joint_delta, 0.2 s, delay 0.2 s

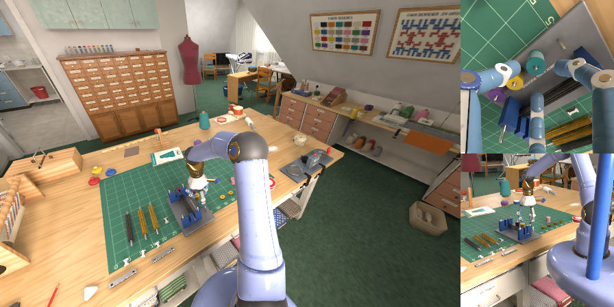R joints 31 40 36 96 -28 53 -98, 548 -51 90, 0 0 -100, -39 92 0, 45, tips 0 -30 147, 27 15 146, -26 15 146. Torso joints 590. Camera 15 105 749, 68 -42 -60, -52 -85 0

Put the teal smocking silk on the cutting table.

R498503497503497493503501t500499500i500500500m500500500
